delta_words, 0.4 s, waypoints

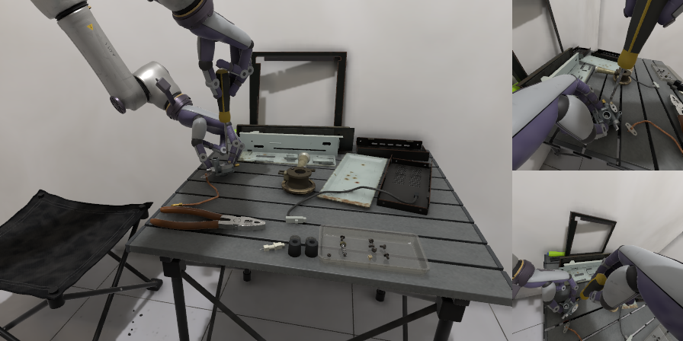R -63 125 670, -6 97 22, 79 -9 61, 14, tips 13 36 136, 24 69 138, 6 64 137, -11 28 71. L -82 296 710, 19 78 -60, -95 0 -31, 31, tips 16 -29 136, 24 -73 137, 5 -78 137, -11 -28 70. Camera 320, 0 40 91, 100 1 0

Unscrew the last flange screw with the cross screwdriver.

R left 1 down 1 near 1 tipaway 1 cw 45 tipleft 5 close 14t503519494i499481493m500497499r500500500 L left 1 down 5 near 2 tipaway 0 close 15t498479494i501505499m499517494r500500500
